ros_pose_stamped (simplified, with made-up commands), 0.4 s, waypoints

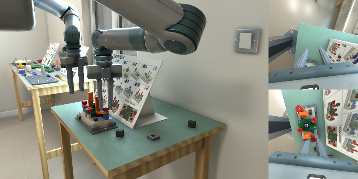R 350 -86 90, -1 0 -100, 96 -28 -1, 24. L 331 190 100, 0 0 -100, 94 34 0, 50. Base. Camera -1 -801 367, 55 80 -25, 83 -56 0
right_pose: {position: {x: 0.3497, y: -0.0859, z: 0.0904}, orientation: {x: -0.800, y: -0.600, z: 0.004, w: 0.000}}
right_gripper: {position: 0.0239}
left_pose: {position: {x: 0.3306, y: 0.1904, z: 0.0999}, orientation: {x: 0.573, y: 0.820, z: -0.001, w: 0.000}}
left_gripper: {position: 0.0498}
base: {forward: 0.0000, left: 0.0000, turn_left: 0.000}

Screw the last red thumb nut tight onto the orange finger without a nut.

right_pose: {position: {x: 0.3494, y: -0.0857, z: 0.0907}, orientation: {x: -0.702, y: -0.712, z: 0.004, w: 0.000}}
right_gripper: {position: 0.0389}
left_pose: {position: {x: 0.3308, y: 0.1905, z: 0.0998}, orientation: {x: 0.573, y: 0.820, z: -0.001, w: 0.000}}
base: {forward: 0.0001, left: -0.0001, turn_left: 0.000}
